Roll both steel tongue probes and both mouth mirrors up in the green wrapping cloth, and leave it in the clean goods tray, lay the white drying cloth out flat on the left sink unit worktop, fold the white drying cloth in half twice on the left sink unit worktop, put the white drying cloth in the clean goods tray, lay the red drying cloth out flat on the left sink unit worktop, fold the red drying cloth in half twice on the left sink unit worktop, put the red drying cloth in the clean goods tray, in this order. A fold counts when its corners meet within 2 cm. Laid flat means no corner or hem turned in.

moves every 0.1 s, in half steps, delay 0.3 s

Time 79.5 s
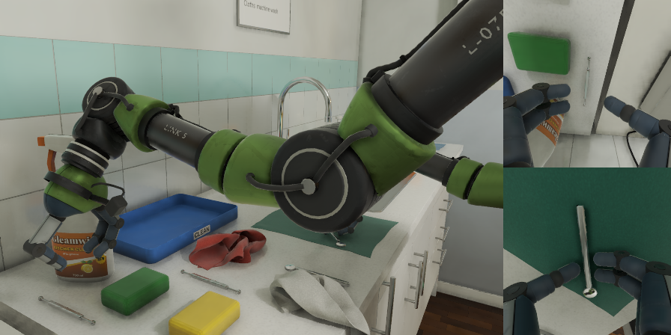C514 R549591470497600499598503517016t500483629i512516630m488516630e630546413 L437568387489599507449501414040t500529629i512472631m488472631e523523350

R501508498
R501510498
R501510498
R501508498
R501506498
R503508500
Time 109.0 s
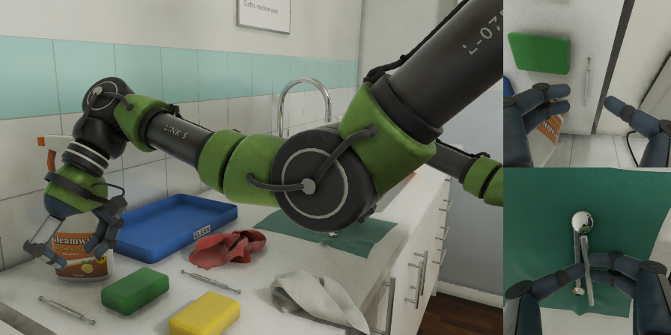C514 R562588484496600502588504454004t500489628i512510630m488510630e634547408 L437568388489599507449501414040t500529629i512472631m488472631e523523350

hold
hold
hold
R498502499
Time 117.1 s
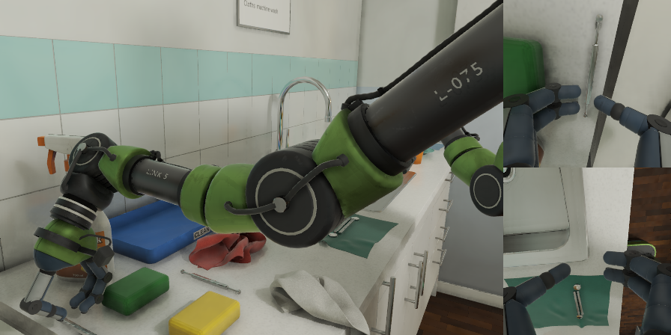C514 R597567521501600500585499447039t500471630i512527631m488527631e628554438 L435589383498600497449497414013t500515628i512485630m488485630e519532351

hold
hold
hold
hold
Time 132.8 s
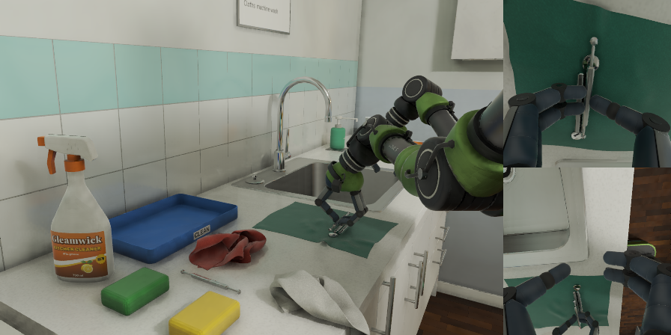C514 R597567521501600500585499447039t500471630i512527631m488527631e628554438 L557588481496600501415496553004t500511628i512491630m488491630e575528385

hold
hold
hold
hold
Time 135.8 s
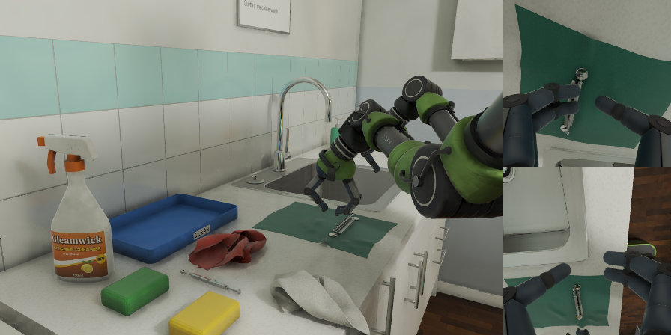C514 R597567521501600500585499447039t500471630i512527631m488527631e628554438 L545579470497600502406497535018t500518629i512483630m488483631e569536376

L409482402498456499500
L411482407498456499500
L416490419498456499500
L425496430498454499500
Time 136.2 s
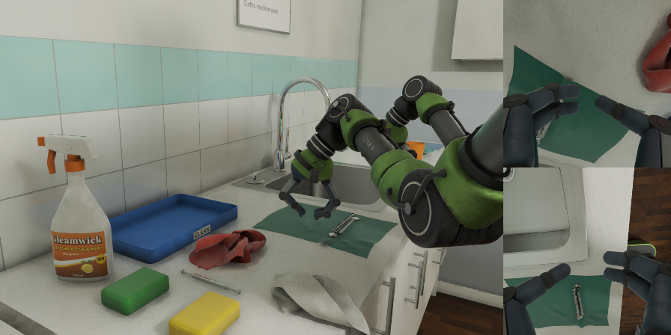C514 R597567521500600500585499447039t500471630i512527631m488527631e628554438 L530576455499600501401499512018t500518629i512483630m488483631e563542369

L430502440497454500500
L434504445499454502500
L435504446499454502500
L437506448499454502500
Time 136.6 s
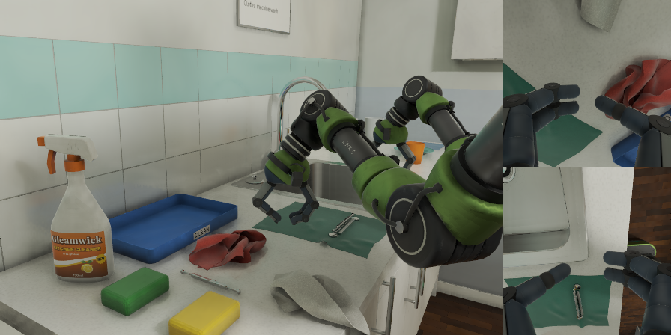C514 R597567521501600500585499447039t500471630i512527631m488527631e628554438 L517574442500600500401500487018t500518629i512483630m488483631e558543365

L437506448498452503500
L437506448498452503500
L436506449499454502500
L434506448499454502500
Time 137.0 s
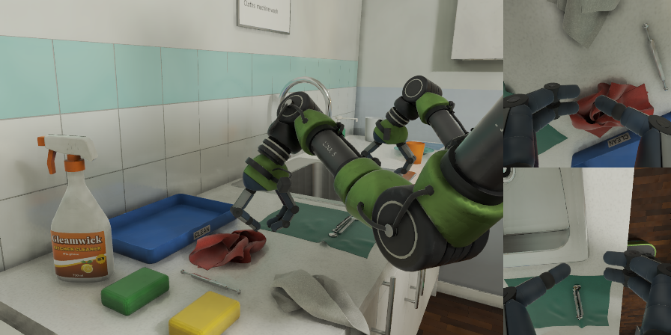C514 R597567521500600500585499447039t500471630i512527631m488527631e628554438 L506575434499600500408499462018t500518629i512483630m488483631e554543364

L434506448499454502500
L437508448499454502500
L445518454499458502500
L454530458499464502500
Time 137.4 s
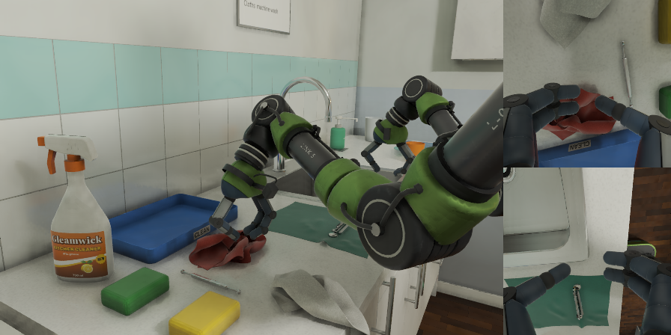C514 R597567521501600500585499447039t500471630i512527631m488527631e628554438 L495577426498600498421498439018t500518629i512483630m488483631e548542363

L466546466499472502500
L474554472499478502500
L482552478499484502500
L485544483500488500500
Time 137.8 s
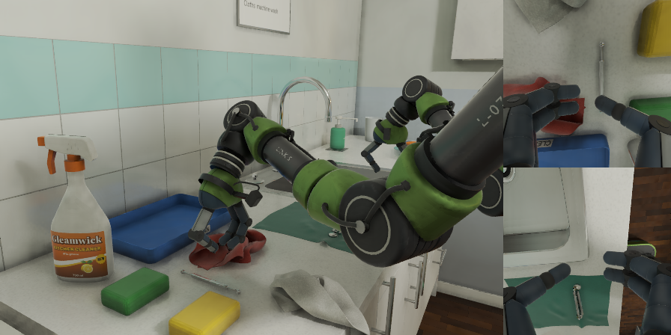C514 R597567521501600500585499447039t500471630i512527631m488527631e628554438 L486580420498600497437497422018t500518629i512483630m488483631e544540363

hold
L495514493
hold
L501500496
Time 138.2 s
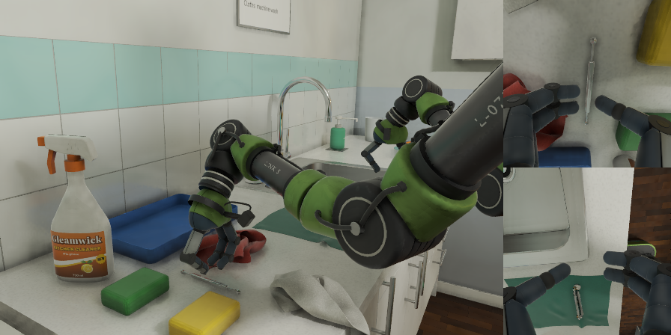C514 R597567521501600500585499447039t500471630i512527631m488527631e628554438 L483588416498600496445496417018t500518629i512483630m488483631e542540362

hold
hold
L502506497502500501500
L502512497
L502516497
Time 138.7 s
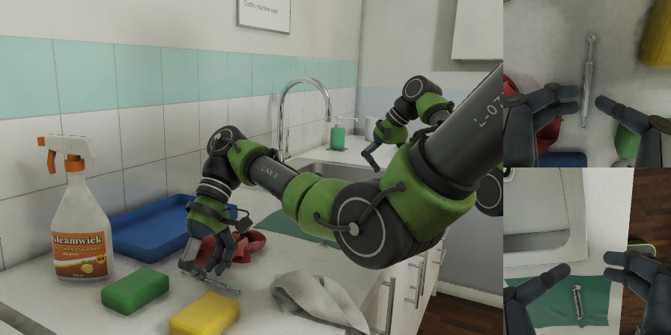C514 R597567521501600500585499447039t500471630i512527631m488527631e628554438 L482589416498600497445496416018t500518629i512483630m488483631e542540362

L502514497
L501510498
hold
hold
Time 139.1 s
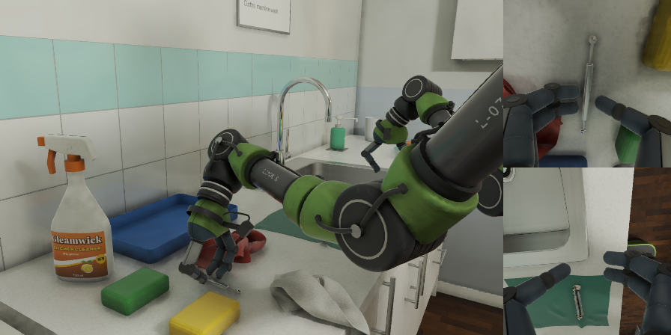C514 R597567521501600500585499447039t500471630i512527631m488527631e628554438 L482592416498600497445496416018t500518629i512483630m488483631e543541361

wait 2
L501506496
L501510496
hold
L501506498498500499500t500500501
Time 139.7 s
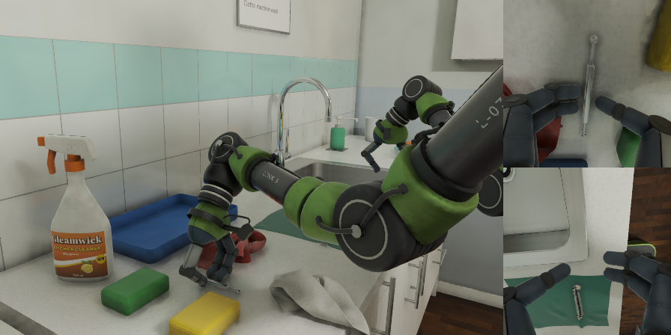C514 R597567521501600500585499447039t500471630i512527631m488527631e628554438 L482593416498600497445496416018t500518629i512483630m488483631e543541361

hold
hold
L501506498500500500500t500498500i500501500m500502500
Lt500497499i500502499m500502499
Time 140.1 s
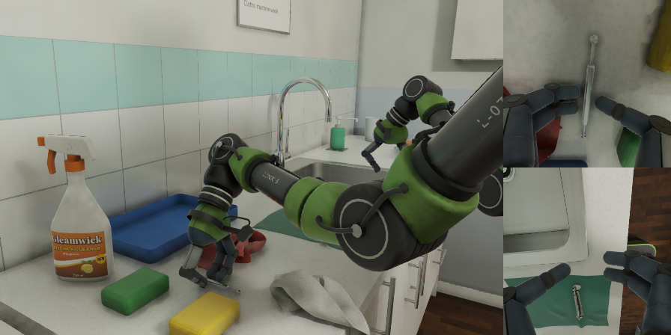C514 R597567521500600500585500447039t500471630i512527631m488527631e628554438 L482593416498600497445496416017t500518629i512483630m488483630e542540362

hold
L501506496i500502500
Lt500500501i500501501m500500501
Li500500501
Lt500501501i500499501
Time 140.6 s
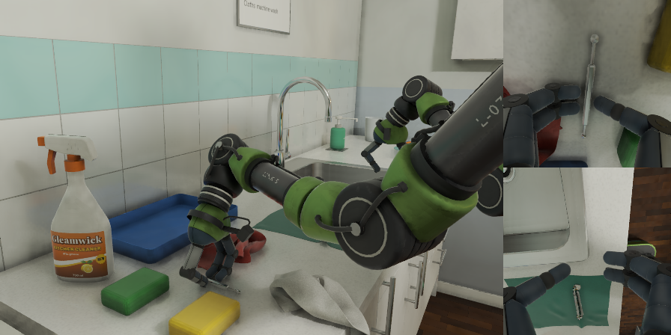C514 R597567521501600500585499447039t500471630i512527631m488527631e628554438 L482593416498600497445496416013t500515627i512485629m488485629e542540362

Lm500499501
Lt500499500i500501500m500502500
Lt500497498i500503499m500504499
L501506496t500494497i500505498m500505498
Lm500505499
L501506496t500496499i500504500
Lt500497499m500503500
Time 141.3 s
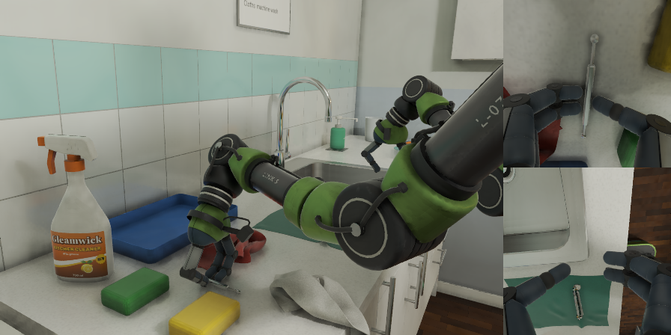C514 R597567521501600500585499447039t500471630i512527631m488527631e628554438 L482594416498600497445496416008t500513626i512488628m488488628e542541361

L501506496t500497499i500503500m500503500
Lt500496499i500503500
Lm500503500
hold
hold
Li500504499m500504499
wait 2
L501502496
L501494496
L507482495500508500500
L514468498500516500500
L528454504500530500500t500495498
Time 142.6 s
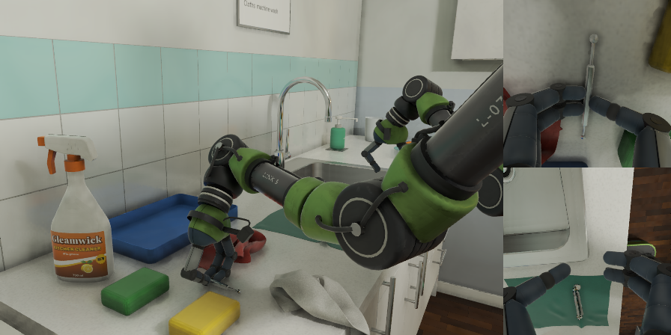C514 R597567521500600500585499447039t500471630i512527631m488527631e628554438 L482594416498600497445496416004t500511627i512490628m488490628e542541362

L540446514500540500500
L554454525500546500500m500504498
L564468535500550500500t500495497i500505498m500505498
L571480543500552500500
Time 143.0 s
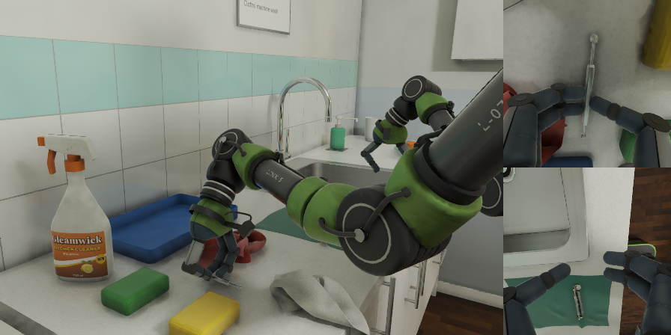C514 R596567521501600500585499447039t500471630i512527631m488527631e628554438 L485589417497600497437496422003t500511627i512490629m488490629e546543360

L572486547500552500500
L574486548500552500500
L576486550500550500500
L581490559500550500500
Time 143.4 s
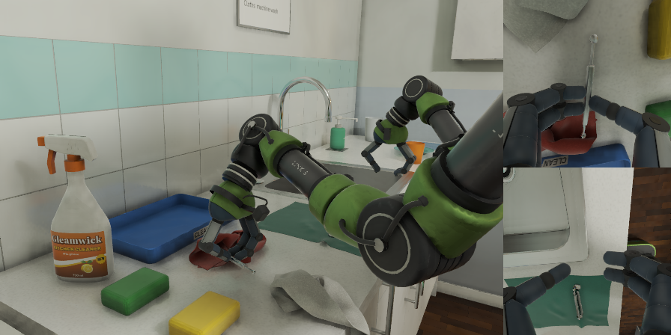C514 R597567521501600500585499447039t500471630i512527631m488527631e628554438 L495584423497600498418496443003t500510627i512490629m488490629e552545359

L585496570500552500500
L590500579500552500500
L593502586501552498500
L596504588503552500500
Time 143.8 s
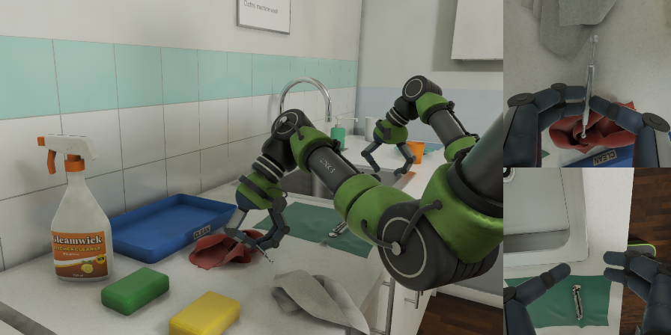C514 R597567521501600500585499447039t500471630i512527631m488527631e628554438 L508582432496600498405496468003t500510627i512490629m488490629e558546360

L596504588503550500500
L596504588503550500500
L596502588501550498500
L596502588501552498500
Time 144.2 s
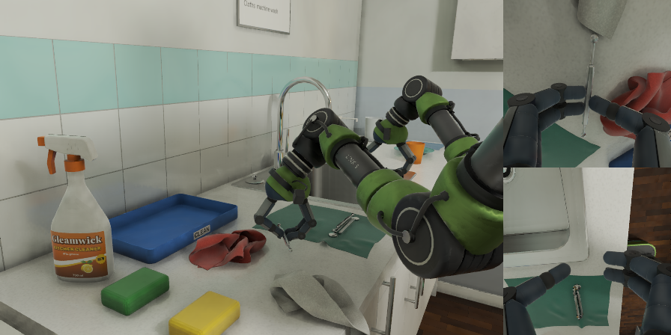C514 R597567521501600500585499447039t500471630i512527631m488527631e628554438 L523583446496600499400496497003t500510627i512490629m488490629e563544365

L594504587503552500500t500497500i500502500m500502500
L497498495500498500500t500503505i500500503m500500503
Lt500501505i500501503m500501503
Lt500500504
